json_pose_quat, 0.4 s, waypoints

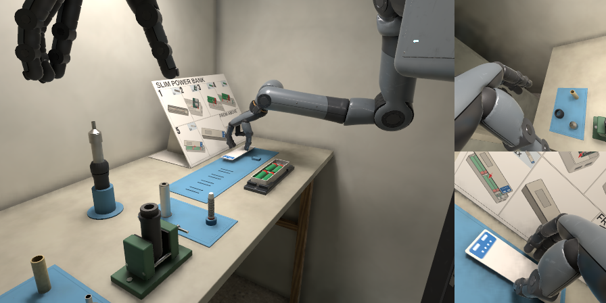R 337 -571 841, 0 1 -100, 76 -65 0, 41, tips 17 18 124, 26 75 125, 6 75 125, -13 41 66. L 602 73 1142, 0 0 -100, -100 0 0, 96, tips 17 13 122, 29 -106 123, 6 -107 125, -18 -107 121. Base. Camera 529 403 1159, -14 -93 -33, -99 15 1
{"right": {"position": [0.337, -0.571, 0.841], "rotation": [0.002, -0.909, -0.417, -0.003], "gripper": 0.041, "thumb": [0.017, 0.018, 0.124], "index": [0.026, 0.075, 0.125], "middle": [0.006, 0.075, 0.125], "ring": [-0.013, 0.041, 0.066]}, "left": {"position": [0.602, 0.073, 1.142], "rotation": [0.000, -0.707, 0.707, 0.000], "gripper": 0.096, "thumb": [0.017, 0.013, 0.122], "index": [0.029, -0.106, 0.123], "middle": [0.006, -0.107, 0.125], "ring": [-0.018, -0.107, 0.121]}, "base": [0.000, 0.000, 0.000]}

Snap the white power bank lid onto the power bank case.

{"right": {"position": [0.338, -0.574, 0.835], "rotation": [-0.002, -0.907, -0.421, -0.002], "gripper": 0.039, "thumb": [0.017, 0.019, 0.124], "middle": [0.006, 0.074, 0.125]}}
